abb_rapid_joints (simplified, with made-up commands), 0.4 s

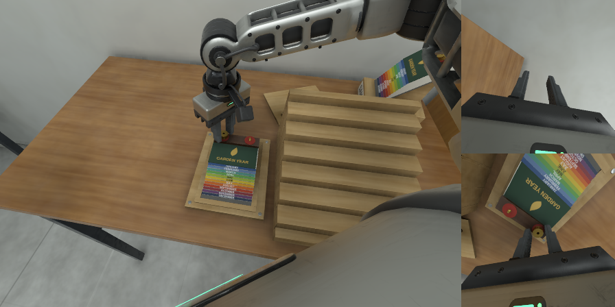R joints 93 39 -106 107 -92 75 -130, 418 -141 64, 0 1 -100, -32 95 0, 28. L joints 110 66 -134 116 164 39 -154, 568 279 194, 96 -15 -23, 23 -4 97, 36. Torso joints 486. Base. Head -23 55. Camera 107 -28 448, 53 -22 -82, -39 -92 0
T_ROB_R: MoveAbsJ [92.6,38.6,-106.0,106.7,-92.3,75.3,-130.5], v10, fine, tool0;
T_ROB_R: g_MoveTo 27.6;
T_ROB_L: MoveAbsJ [110.0,65.8,-134.1,116.3,163.9,39.3,-154.2], v10, fine, tool0;
T_ROB_L: g_MoveTo 36.4;
Set_torso [485.7];
Set_base [0.0,0.0,0.0];
Set_head [-22.8,54.9];

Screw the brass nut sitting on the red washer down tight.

T_ROB_R: MoveAbsJ [92.6,38.3,-105.9,106.4,-92.1,75.8,-136.1], v10, fine, tool0;
T_ROB_R: g_MoveTo 9.6;
Set_base [-0.1,0.0,0.0];
